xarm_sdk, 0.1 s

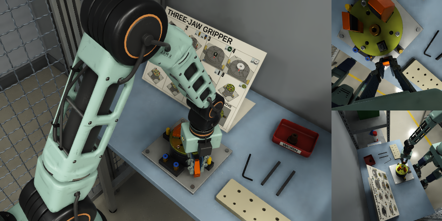R 410 -46 62, 0 0 -100, 81 -59 0, 17. Base. Camera -28 -317 867, 50 45 -74, 67 -74 1
arm.set_servo_cartesian([409.9, -46.3, 62.2, 179.8, -0.2, 54.1])
arm.set_gripper_position(104)
base.move(0.0, 0.0, 0.0)

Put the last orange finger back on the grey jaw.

arm.set_servo_cartesian([409.9, -44.9, 111.2, 180.0, -0.1, 54.1])
arm.set_gripper_position(0)
base.move(0.1, 0.0, 0.0)
